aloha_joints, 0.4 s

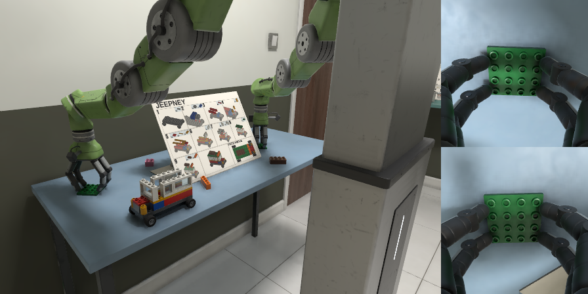R joints 32 26 21 34 30 -97 -139, 522 -469 20, 0 0 -100, -73 69 0, 52, tips 19 -34 147, 18 34 147, -18 34 147, -18 -34 147. L joints 8 31 13 38 30 -98 -116, 603 272 22, 0 0 -100, 74 68 0, 51, tips 18 34 147, 18 -34 147, -18 -34 147, -18 34 147. Torso joints 759. Base. Camera -265 538 413, 69 -66 -31, -69 -72 0
[0.143, 0.546, 0.220, 0.655, 0.518, -1.703, -2.021, 0.41, 0.018, 0.034, 0.147, 0.018, -0.034, 0.147, -0.018, -0.034, 0.147, -0.018, 0.034, 0.147, 0.553, 0.451, 0.371, 0.594, 0.516, -1.698, -2.422, 0.41, 0.019, -0.034, 0.147, 0.018, 0.034, 0.147, -0.018, 0.034, 0.147, -0.018, -0.034, 0.147, 0.759, 0.000, 0.000, 0.000]

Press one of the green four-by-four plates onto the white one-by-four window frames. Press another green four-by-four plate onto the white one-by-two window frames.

[0.146, 0.562, 0.203, 0.642, 0.511, -1.682, -2.045, 0.41, 0.018, 0.034, 0.147, 0.018, -0.034, 0.147, -0.018, -0.034, 0.147, -0.018, 0.034, 0.147, 0.551, 0.466, 0.352, 0.582, 0.507, -1.678, -2.429, 0.41, 0.019, -0.034, 0.147, 0.018, 0.034, 0.147, -0.018, 0.034, 0.146, -0.018, -0.035, 0.147, 0.759, 0.000, 0.000, 0.000]
